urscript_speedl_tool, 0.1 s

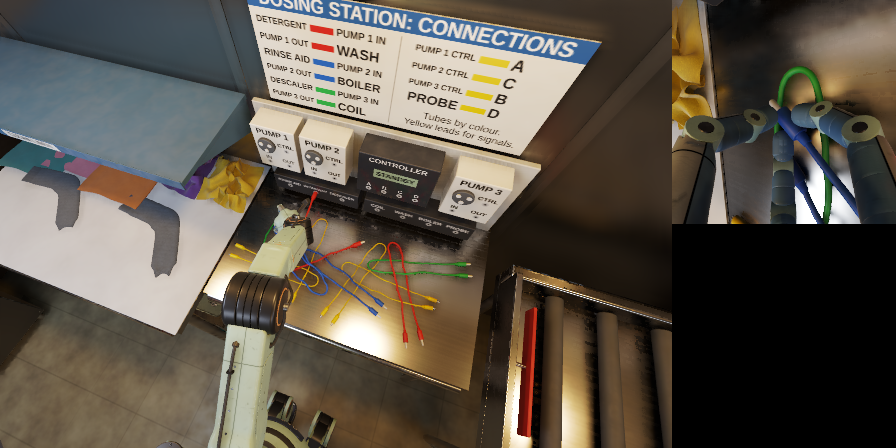R -211 980 566, -36 72 60, 31 70 -65, 14, tips 0 -14 146, 14 7 147, -14 7 147. Base. Camera 1909, -2 88 48, 100 2 0

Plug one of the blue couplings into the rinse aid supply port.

speedl(in_tool([-0.001, -0.077, 0.016, 0.00, 0.00, 0.00]), a=5)
rq_move(229)
set_thumb([0.000, 0.000, 0.000])
set_index([0.000, 0.000, 0.000])
set_middle([-0.002, 0.012, 0.005])
set_base([0.000, 0.000, 0.00])
